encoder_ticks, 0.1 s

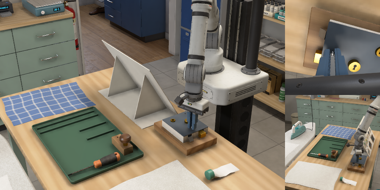R joints -42 31 122 0 26 -156, 386 297 85, 1 1 -100, 32 -95 0, 8. Torso joints 609. Base. Camera 1240 1314 933, -46 -75 -47, -84 54 -2
1565,2401,3441,2046,2341,273,8,609,0,0,2048

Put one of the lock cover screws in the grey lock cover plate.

1565,2405,3441,2046,2338,272,0,609,0,0,2048
